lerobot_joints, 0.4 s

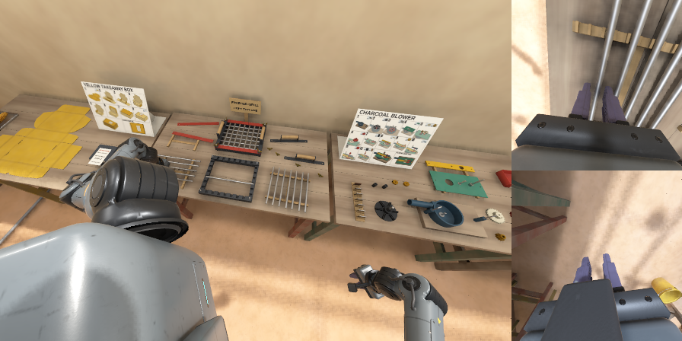R joints 58 10 -79 43 -69 -24 114, 554 -129 874, 0 -1 -100, 0 -100 1, 24. L joints -54 25 60 68 -65 -25 -25, -106 668 847, 0 1 -100, 52 85 0, 24. Torso joints 590. Base. Head 68 60. Camera 185 62 1707, 19 46 -87, 93 -37 0
{"right_j1.pos": 58.4, "right_j2.pos": 10.5, "right_j3.pos": -78.6, "right_j4.pos": 42.6, "right_j5.pos": -68.9, "right_j6.pos": -24.2, "right_j7.pos": 114.4, "right_grip.pos": 25, "left_j1.pos": -53.8, "left_j2.pos": 25.4, "left_j3.pos": 59.7, "left_j4.pos": 67.7, "left_j5.pos": -65.1, "left_j6.pos": -25.2, "left_j7.pos": -25.1, "left_grip.pos": 26, "t1.pos": 590.3, "forward.pos": 0.0, "left.pos": 0.0, "turn_left.pos": 0.0, "pan.pos": 68.0, "tilt.pos": 60.1}

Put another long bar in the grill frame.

{"right_j1.pos": 58.4, "right_j2.pos": 10.5, "right_j3.pos": -78.6, "right_j4.pos": 42.5, "right_j5.pos": -68.9, "right_j6.pos": -24.2, "right_j7.pos": 114.4, "right_grip.pos": 25, "left_j1.pos": -53.7, "left_j2.pos": 25.5, "left_j3.pos": 59.6, "left_j4.pos": 67.5, "left_j5.pos": -65.0, "left_j6.pos": -25.2, "left_j7.pos": -25.1, "left_grip.pos": 0, "t1.pos": 590.3, "forward.pos": 0.0, "left.pos": 0.0, "turn_left.pos": 0.0, "pan.pos": 68.0, "tilt.pos": 60.1}
